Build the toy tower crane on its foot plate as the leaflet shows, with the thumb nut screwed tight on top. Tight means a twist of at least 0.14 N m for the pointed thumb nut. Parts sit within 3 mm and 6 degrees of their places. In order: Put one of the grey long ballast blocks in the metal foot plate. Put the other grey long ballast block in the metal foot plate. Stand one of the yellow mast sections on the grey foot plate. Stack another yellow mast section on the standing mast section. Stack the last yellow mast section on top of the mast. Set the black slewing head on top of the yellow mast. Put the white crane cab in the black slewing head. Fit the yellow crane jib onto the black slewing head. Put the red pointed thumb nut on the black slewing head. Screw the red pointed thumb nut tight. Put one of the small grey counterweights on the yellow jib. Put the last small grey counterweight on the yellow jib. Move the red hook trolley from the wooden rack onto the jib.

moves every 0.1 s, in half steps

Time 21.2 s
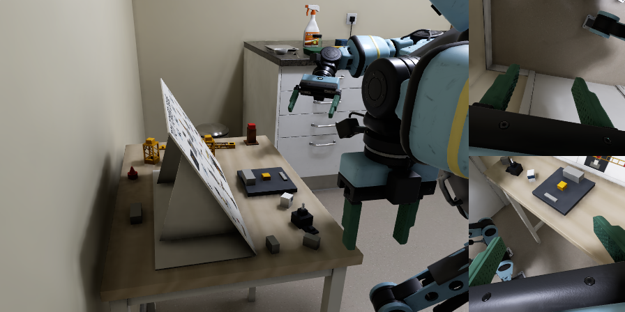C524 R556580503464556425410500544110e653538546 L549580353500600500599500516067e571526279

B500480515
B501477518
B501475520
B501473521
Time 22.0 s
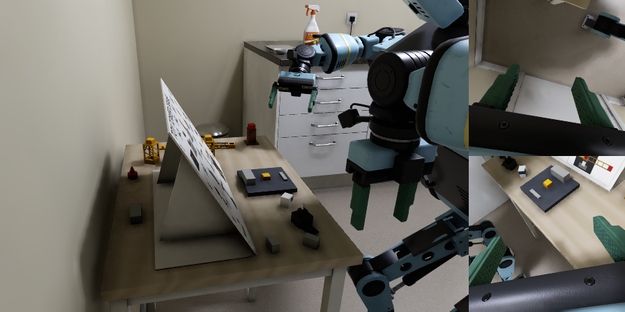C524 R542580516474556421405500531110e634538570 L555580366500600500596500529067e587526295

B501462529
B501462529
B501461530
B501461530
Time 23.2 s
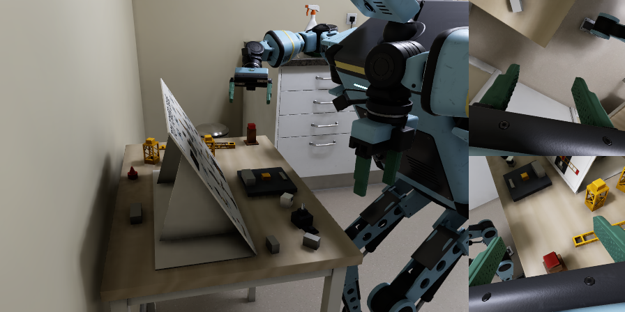C524 R514580534494556417400500508110e587538610 L562580392500600500586500551067e611526332

B501475520
B501478517
B500482514
B500485512
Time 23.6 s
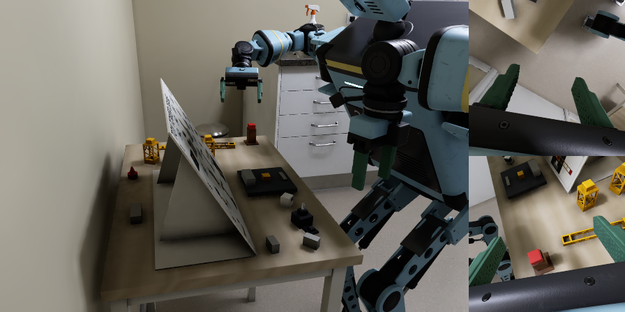C524 R506580537498556417400500502110e577538617 L563580398500600500583500556067e615526340

B500488509
B500492506
B500496503
B504498504
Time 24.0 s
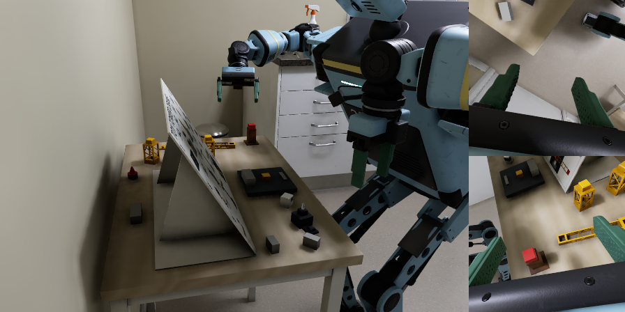C524 R504580538500556417400500500110e572538619 L563580400500600500582500558067e616526343

B514495511
B528490522
B541486532
B551483539
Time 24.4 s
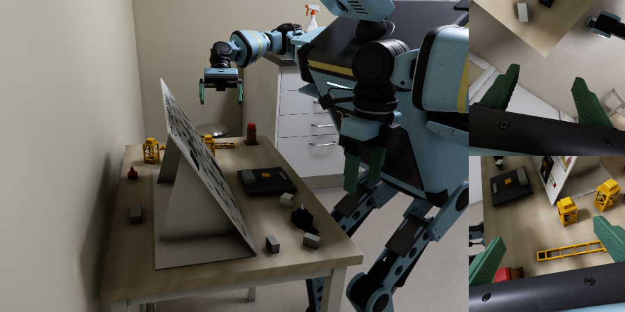C524 R487580527505556417400500493110e554538615 L556580394500600500577500563067e614526342

B555482542
B553483541
B547485537
B536488529
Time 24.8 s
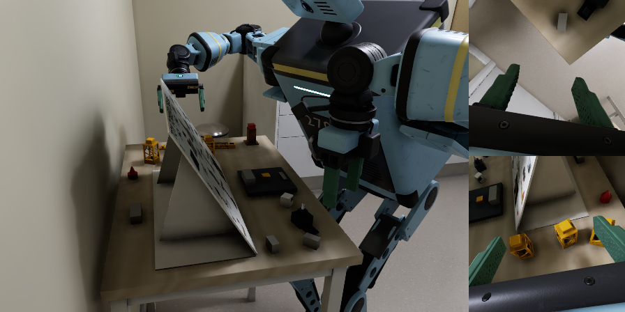C524 R460580507516556419402500481110e515538602 L544581383500600500569499572067e608526338

B523492518
B509497507
hold
hold
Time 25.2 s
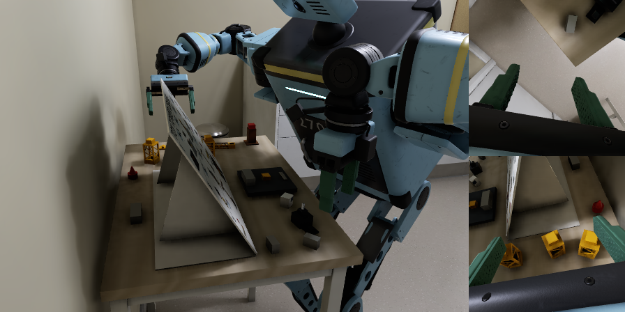C524 R456580504517556419402500479110e505538597 L543580381500600500568500574067e607526337

hold
hold
hold
hold
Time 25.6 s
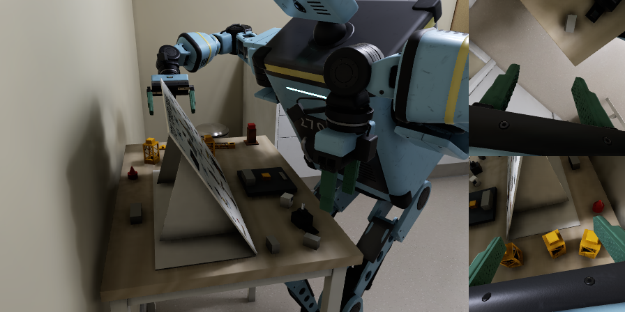C524 R456580504517556419402500479110e506538598 L543580381500600500568500573067e607526337

R499500496500500500460
R487508481500500500460
R475516462500500500460
R459524440500500500466
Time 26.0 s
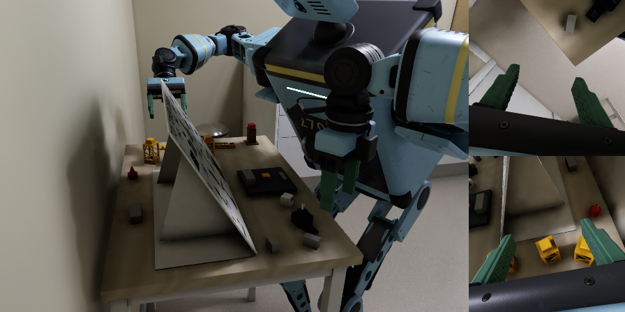C524 R452582498517556419402500479075e500539596 L543580381500600500568500573067e607526337

R449528422
R452528413
R459526408
R472522402
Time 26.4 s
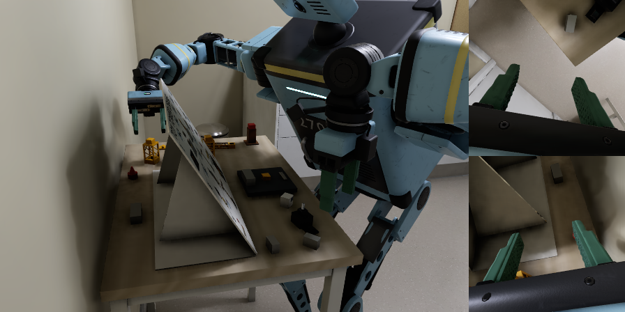C524 R444587482518556419402500479062e481544587 L543580381500600500568500573067e607526337

R485518397
R500514397
R510508402
R512504416
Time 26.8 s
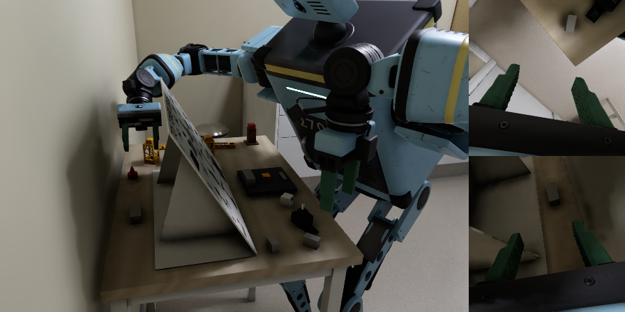C524 R443591460518556419402500479062e466552574 L543580381500600500568500573067e607526337

R512502433e464514455
R511502444e470508459
R512502446
R511504450
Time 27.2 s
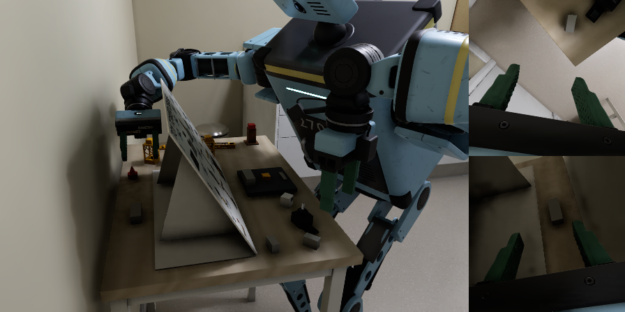C524 R445591445517556419402500479062e459556565 L543580381500600500568500573067e607526337

R507502456
R504502473
hold
hold
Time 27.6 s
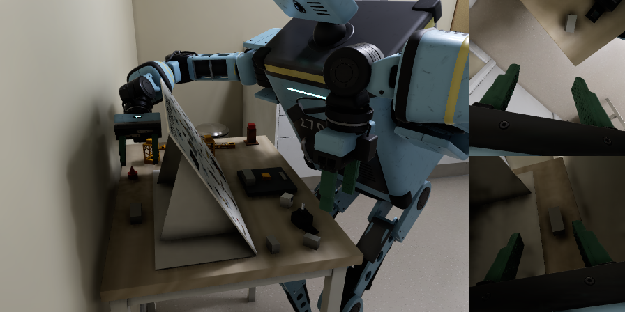C524 R446591440517556419402500479062e456557560 L543580381500600500568500573067e607526337

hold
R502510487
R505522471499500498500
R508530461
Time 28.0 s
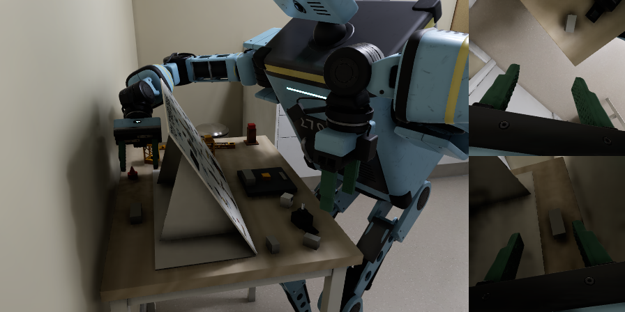C524 R447595436518556419402500479062e454558557 L543580381500600500568500573067e607526337

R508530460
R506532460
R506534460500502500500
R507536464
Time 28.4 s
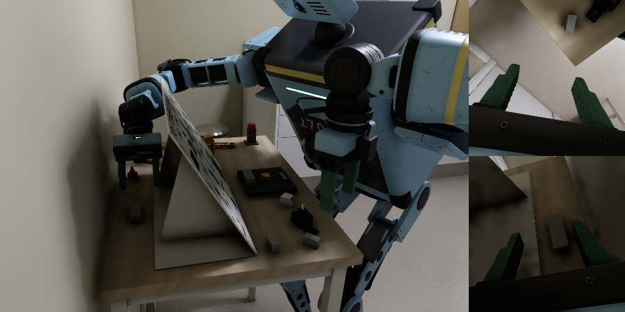C524 R448602428517556419402501480062e451562549 L543580381500600500568500573067e607526337

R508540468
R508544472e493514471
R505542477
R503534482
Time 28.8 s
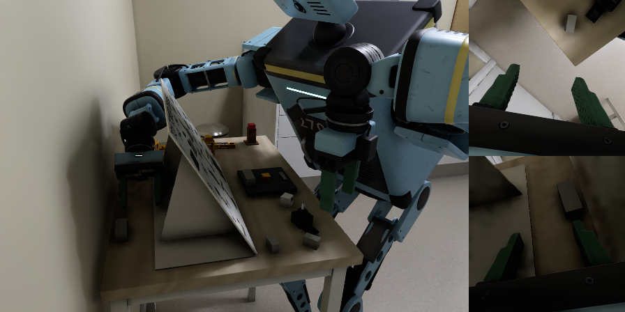C524 R450610422517556419402501480062e449566543 L543580381500600500568500573067e607526337

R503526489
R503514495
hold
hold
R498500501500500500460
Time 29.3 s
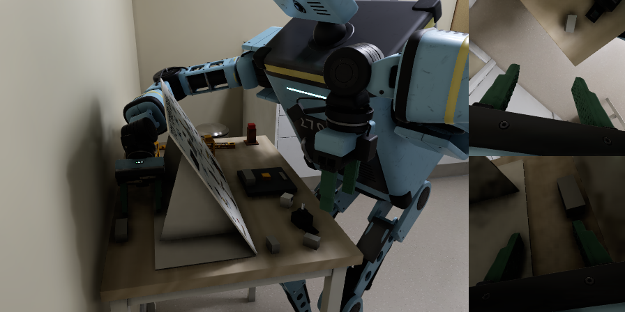C524 R450613421517556419402501480062e449567541 L543580381500600500568500573067e607526337

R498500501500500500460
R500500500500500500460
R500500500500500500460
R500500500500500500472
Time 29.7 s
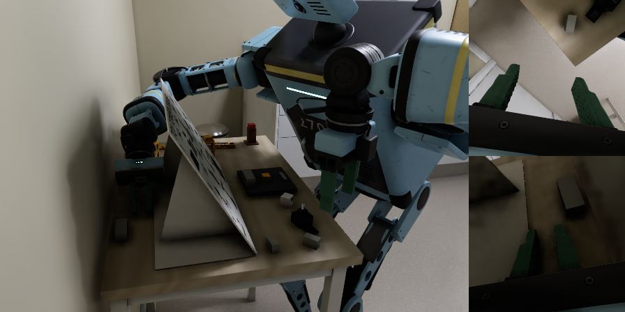C524 R450613421517556419402500480014e449567541 L543580381500600500568500573067e607526337

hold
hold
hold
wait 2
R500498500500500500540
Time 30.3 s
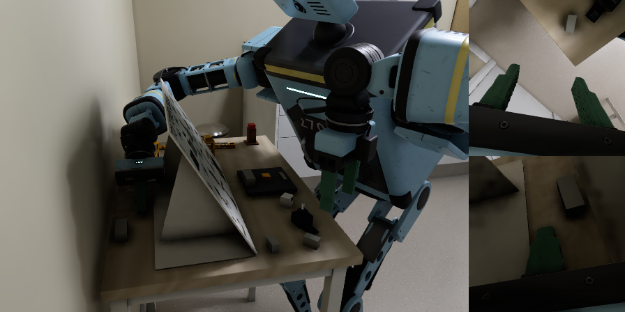C524 R450613421517556419402501480000e449568541 L543580381500600500568500573067e607526337

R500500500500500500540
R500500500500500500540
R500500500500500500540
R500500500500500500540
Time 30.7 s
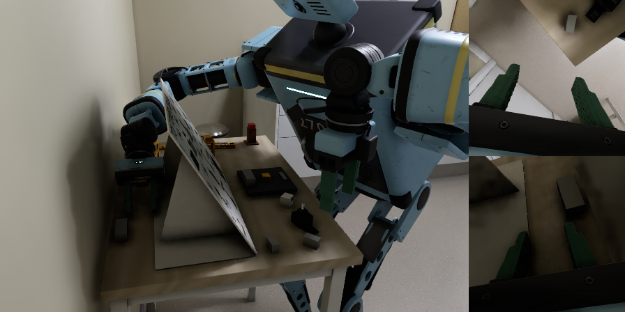C524 R450613421517556419402501480051e449567541 L543580381500600500568500573067e607526337

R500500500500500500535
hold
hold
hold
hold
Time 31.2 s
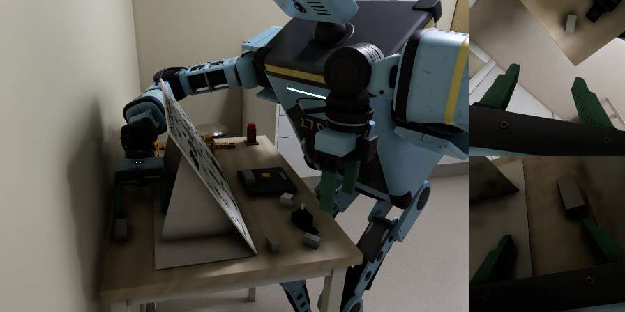C524 R450613421517556419402501480086e449567541 L543580381500600500568500573067e607526337

R499500496
R496500493498502501500
R493500492
R493500492500502500500
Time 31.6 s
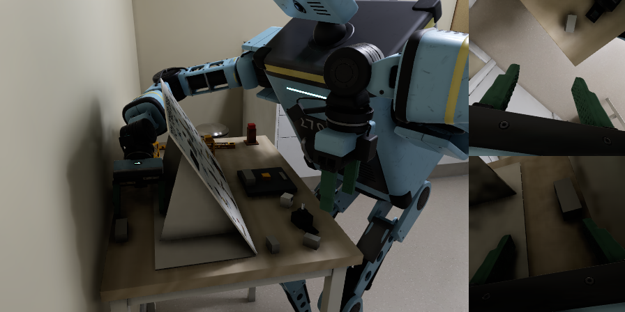C524 R449613419516555418402500481086e449568540 L543580381500600500568500573067e607526337

R494500489
R494500489
R497500491498502501500
R499500490
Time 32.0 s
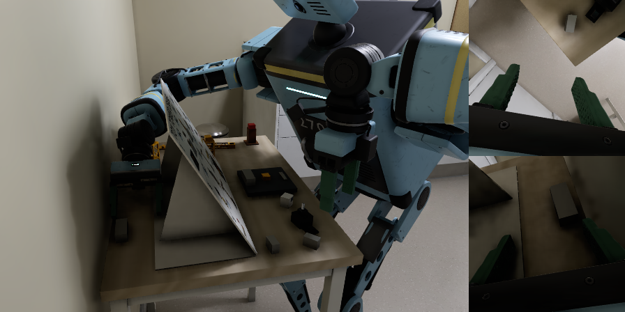C524 R448613417515555418402500482086e449568538 L543580381500600500568500573067e607526337

R501500489
R500500487500502500500
R501500489
R501500489
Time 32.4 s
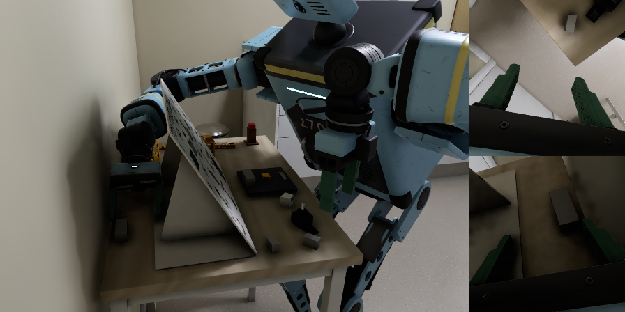C524 R448613415514555418401500483086e448568536 L543580381500600500568500573067e607526337

R501500489
R503500489
R503500489
R503500489
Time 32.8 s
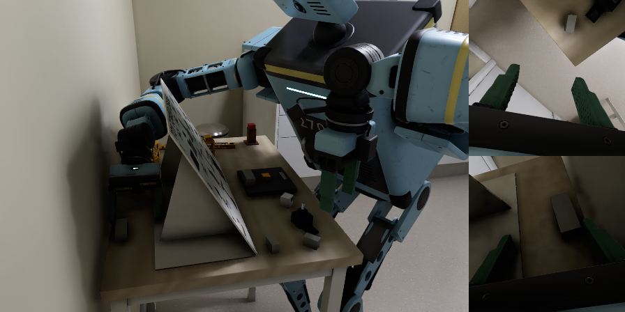C524 R448613412514555418401500483086e448569534 L543580381500600500568500573067e607526337

R503500489
R501500491
R501500491
R501500489
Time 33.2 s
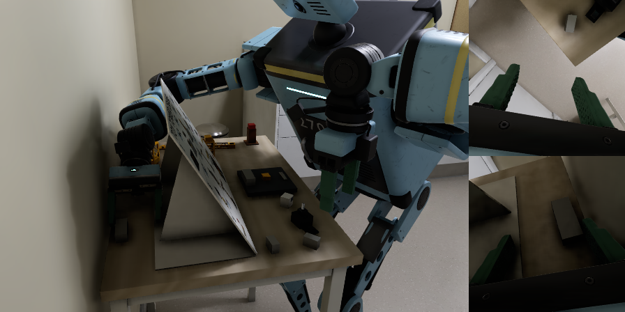C524 R449613411514555418401500483086e448569532 L543580381500600500568500573067e607526337

R503500489
R503500489
R501500491
hold
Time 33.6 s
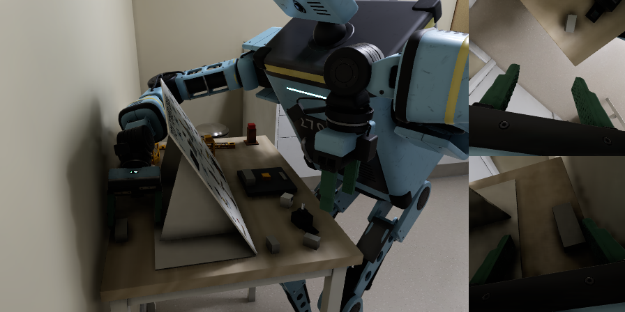C524 R449613408514555418401500483086e447569530 L543580381500600500568500573067e607526337

hold
R500498500498500501460
R500500500498500501460
R500500500500500500460
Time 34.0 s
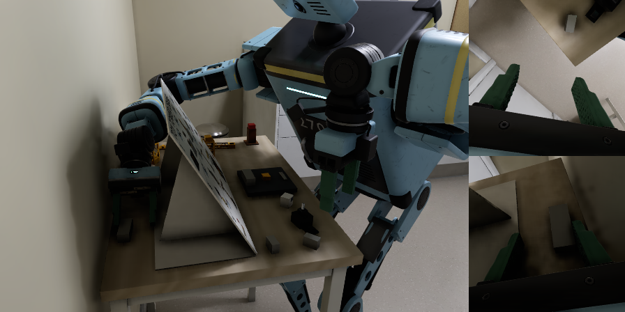C524 R449613408514554417401500483055e447570530 L543580381500600500568500573067e607526337

R500500500500500500460
R500500500500500500460
R500500500500500500467
R500500500
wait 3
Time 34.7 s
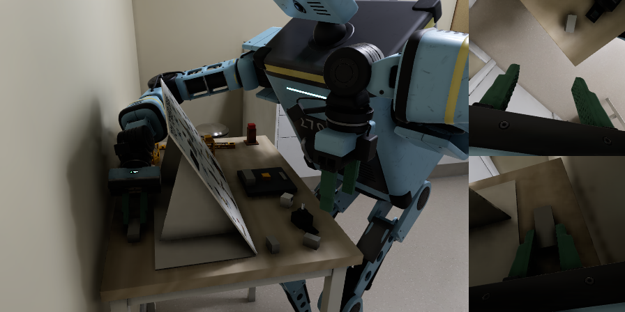C524 R449613408514554417401500483023e447570530 L543580381500600500568500573067e607526337

R500492519e499486517
R500486538
R497484549
R497488554
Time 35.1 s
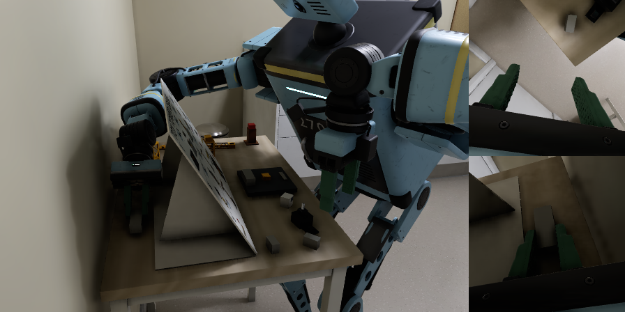C524 R449611415514554417401499483023e448567536 L543580381500600500568500573067e607526337

R493478551
R493468544
R494460540
R494458538
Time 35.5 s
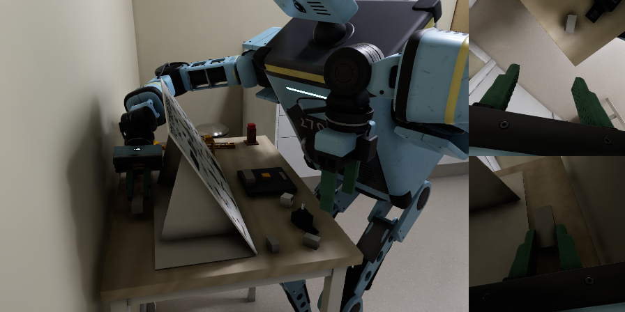C524 R448606424514554417401500483023e450564546 L543580381500600500568500573067e607526337

R492458540
R495462542
R494466546
R493468551
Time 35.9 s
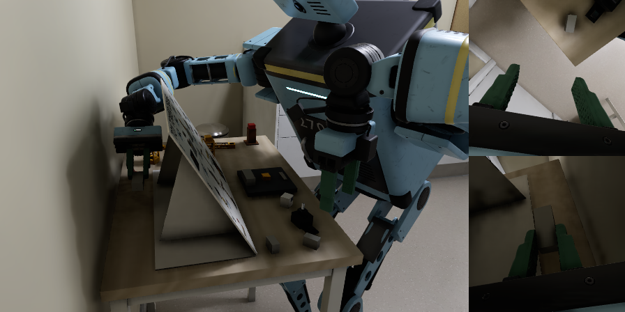C524 R447597433514554417401500483023e454560555 L543580381500600500568500573067e607526337

R491472562
R489476575
R486482593
R483486602
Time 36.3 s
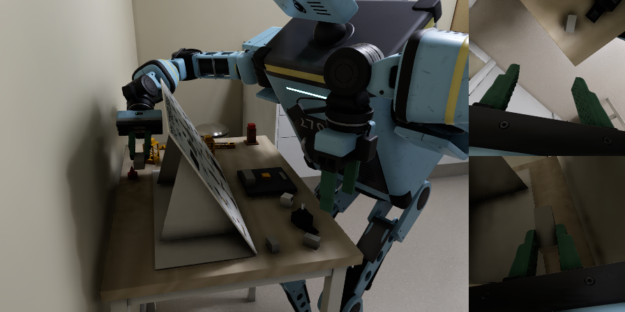C524 R444591450514554417401500483023e462555569 L543580381500600500568500573067e607526337

R484490604
R485492602
R488494584
R489496563
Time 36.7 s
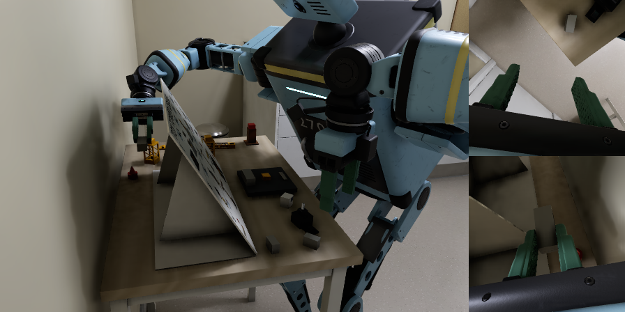C524 R441589472514554417401499483023e474548582 L543580381500600500568500573067e607526337

R494498533
hold
hold
hold
B499500499
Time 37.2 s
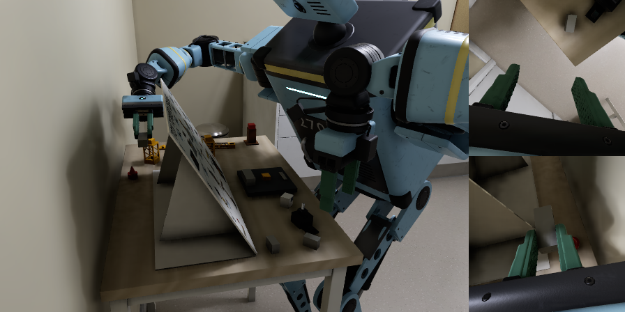C524 R440589476514554417401500483023e476546584 L543580381500600500568500573067e607526337

B495502491
B489506477
B481511461
B475516447
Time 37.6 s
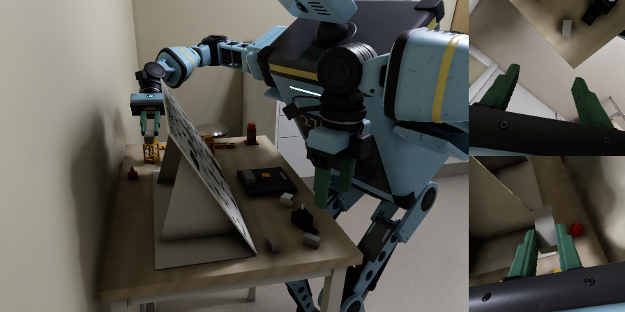C524 R445589485509554416401500489023e488546591 L541581384501600500572499569067e602526337

B470518437
B468520432
B467520431
B470519435
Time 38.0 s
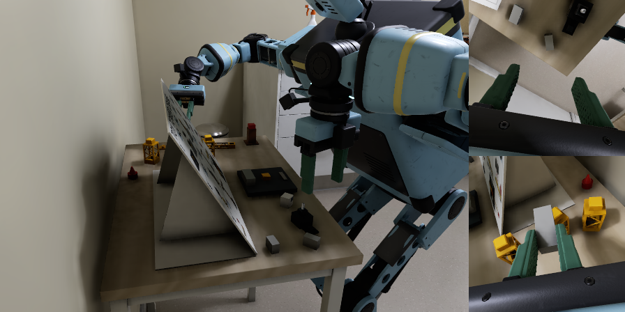C524 R465589514492554416400500509023e528546608 L539580395500600500585500553067e590526336

B474516443
B479513453
B485508469
B493504486
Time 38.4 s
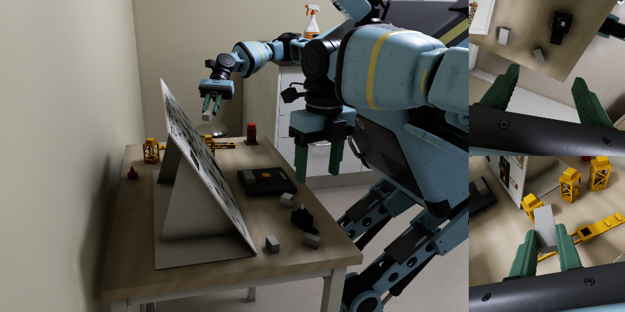C524 R482588531480554418403500523023e558546616 L539580403500600500591500541067e580526338

hold
hold
hold
hold
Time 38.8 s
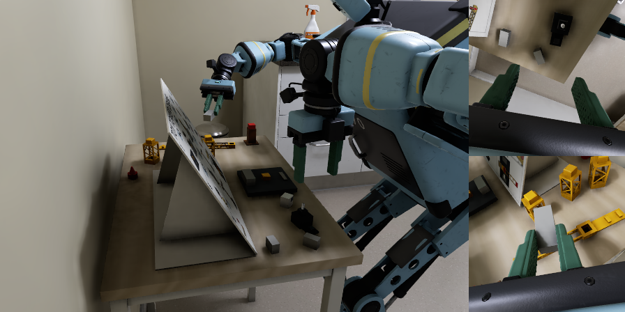C524 R482589531480554418403500523023e558546616 L539580403500600500591500540067e580526338

hold
hold
hold
R500492500e500490500 L500492500e495514497
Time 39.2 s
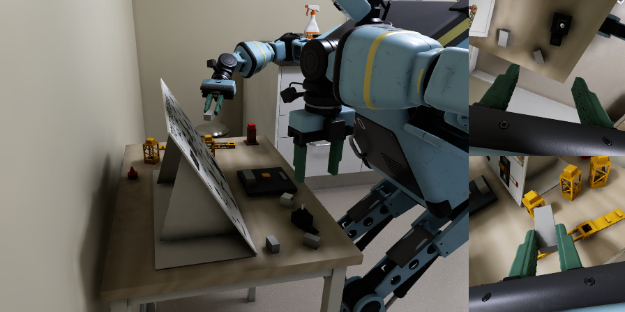C524 R482589531480554418403500523023e558546616 L539580403500600500591500540067e580526338

R500478500e500474500 L500478500e488526496
R500462500e500460500 L499464498e486522496
R500448500501500502500e502452499 L499452498499500503500e487510500
R500442500e502450499 L500444500e486502502
